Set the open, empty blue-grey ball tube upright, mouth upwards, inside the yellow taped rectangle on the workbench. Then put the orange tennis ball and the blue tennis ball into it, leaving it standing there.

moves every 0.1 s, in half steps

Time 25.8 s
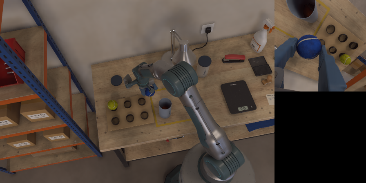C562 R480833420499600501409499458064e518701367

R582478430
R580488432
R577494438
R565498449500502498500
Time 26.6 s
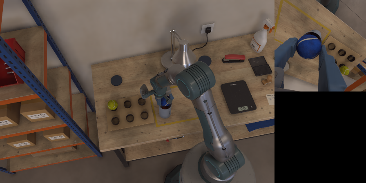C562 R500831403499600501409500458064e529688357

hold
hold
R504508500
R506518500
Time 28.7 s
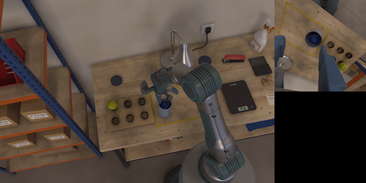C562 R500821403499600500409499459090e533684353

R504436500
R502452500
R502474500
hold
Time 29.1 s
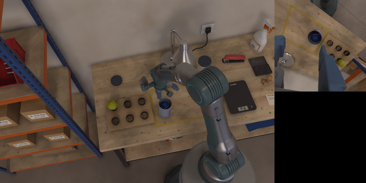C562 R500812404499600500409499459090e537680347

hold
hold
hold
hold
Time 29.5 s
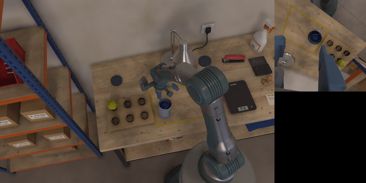C562 R500813404499600500409499459090e537680347

hold
hold
hold
hold
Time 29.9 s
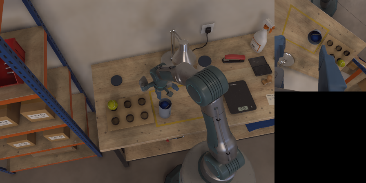C562 R500813404499600500409499459090e537680347

done
